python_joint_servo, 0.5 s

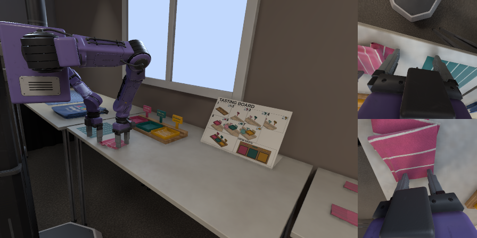R joints 97 -5 42 95 -73 -47 -12, 365 23 14, 0 0 -100, 87 49 0, 50. L joints 33 57 94 132 8 97 72, 245 162 15, -1 3 -100, -38 93 3, 90. Torso joints 845. Base. Camera 87 -959 473, 51 81 -29, 85 -51 8
right.servo_j([1.690, -0.091, 0.730, 1.662, -1.277, -0.829, -0.203])
right.gripper.move(0.050)
left.servo_j([0.583, 0.990, 1.632, 2.307, 0.134, 1.698, 1.258])
left.gripper.move(0.090)
torso.move(0.845)
base.move(0.000, 0.000, 0.000)

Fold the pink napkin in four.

right.servo_j([1.691, -0.071, 0.717, 1.667, -1.284, -0.815, -0.204])
left.servo_j([0.588, 0.977, 1.627, 2.290, 0.136, 1.715, 1.251])
